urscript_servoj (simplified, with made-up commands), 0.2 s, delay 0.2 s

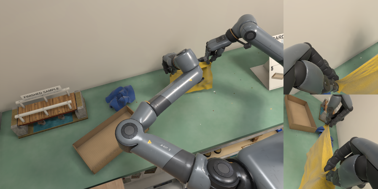R joints 57 53 -27 103 91 -80 -12, 597 -112 261, 3 8 -100, 42 90 9, 0, tips 15 48 122, 25 60 125, 6 45 63, -14 43 56. L joints 79 61 -64 116 54 -80 75, 620 85 263, 14 0 -99, -99 0 -14, 0, tips 16 -38 125, 24 -52 125, 6 -51 126, -13 -48 121. Torso joints 649. Camera -50 464 1027, 60 -19 -77, -38 -92 -7
right: servoj([0.9907, 0.9327, -0.4657, 1.8000, 1.5832, -1.3950, -0.2122])
right: rq_move(255)
right: set_thumb([0.015, 0.048, 0.122])
right: set_index([0.025, 0.060, 0.125])
right: set_middle([0.006, 0.045, 0.063])
right: set_ring([-0.014, 0.043, 0.056])
left: servoj([1.3850, 1.0677, -1.1171, 2.0318, 0.9420, -1.3957, 1.3013])
left: rq_move(255)
left: set_thumb([0.016, -0.038, 0.125])
left: set_index([0.024, -0.052, 0.125])
left: set_middle([0.006, -0.051, 0.126])
left: set_ring([-0.013, -0.048, 0.121])
set_torso([0.649])

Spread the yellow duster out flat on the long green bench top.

right: servoj([1.0727, 0.8669, -0.5002, 1.6466, 1.5857, -1.4207, -0.3006])
right: rq_move(254)
right: set_thumb([0.018, 0.059, 0.118])
right: set_index([0.023, 0.046, 0.119])
right: set_ring([-0.013, 0.043, 0.056])
left: servoj([1.4173, 1.0219, -1.1386, 1.9155, 0.9540, -1.3601, 1.2469])
left: set_thumb([0.019, -0.060, 0.117])
left: set_index([0.023, -0.041, 0.121])
left: set_middle([0.006, -0.043, 0.122])
set_torso([0.650])
